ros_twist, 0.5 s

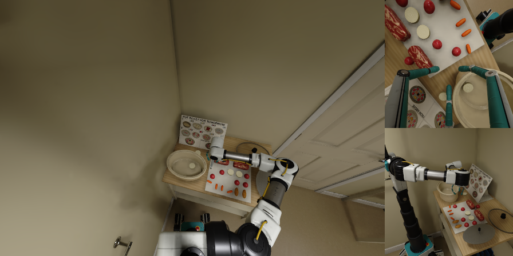R 502 -162 155, 1 -1 -100, -21 98 -1, 58, tips 0 -35 199, 31 18 199, -31 18 199. Base. Camera 50 -8 1195, 61 0 -79, 0 -100 0

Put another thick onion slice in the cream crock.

twist: {linear: {x: -0.035, y: -0.204, z: -0.113}, angular: {x: 0.02, y: 0.01, z: 0.27}}
gripper: {position: 0.058}
thumb: {thumb_x: 0.000, thumb_y: 0.000, thumb_z: 0.000}
index: {index_x: 0.000, index_y: 0.000, index_z: 0.000}
middle: {middle_x: 0.000, middle_y: 0.000, middle_z: 0.000}
cmd_vel: {linear: {x: 0.000, y: 0.000}, angular: {z: 0.000}}
